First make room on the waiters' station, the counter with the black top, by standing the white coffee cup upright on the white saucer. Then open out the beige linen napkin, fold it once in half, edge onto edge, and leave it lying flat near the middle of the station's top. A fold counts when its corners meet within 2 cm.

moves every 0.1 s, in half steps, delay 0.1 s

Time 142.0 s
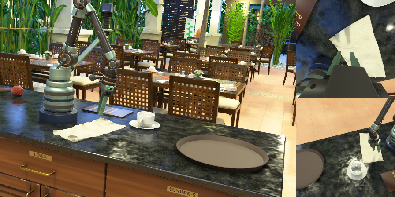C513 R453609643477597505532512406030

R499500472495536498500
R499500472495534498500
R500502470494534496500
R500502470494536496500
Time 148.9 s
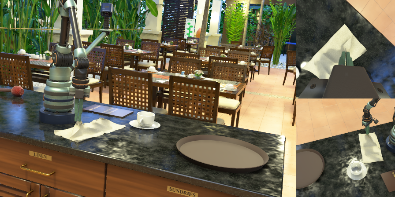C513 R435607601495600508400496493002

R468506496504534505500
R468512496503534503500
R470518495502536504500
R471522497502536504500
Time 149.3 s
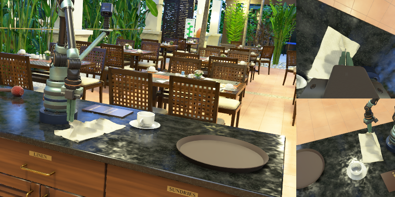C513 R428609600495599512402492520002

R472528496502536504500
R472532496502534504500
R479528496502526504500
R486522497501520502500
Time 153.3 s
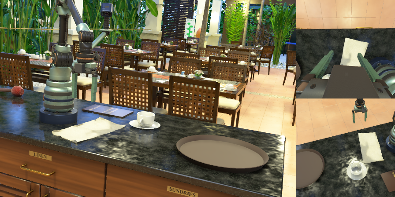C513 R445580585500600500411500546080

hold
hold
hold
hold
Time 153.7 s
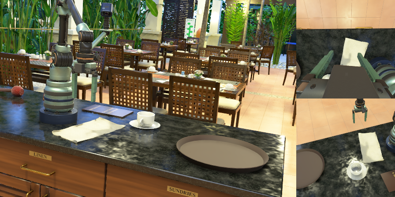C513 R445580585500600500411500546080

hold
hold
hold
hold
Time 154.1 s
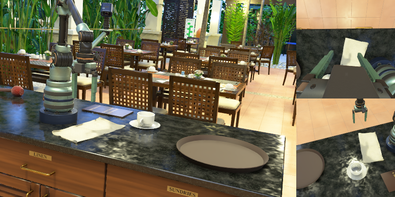C513 R445580585500600500411500546080

hold
hold
hold
hold
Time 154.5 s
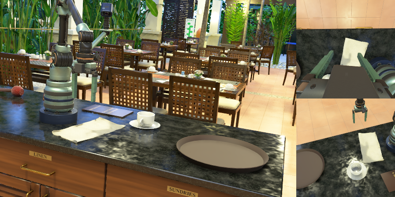C513 R445580585500600500411500546080

done
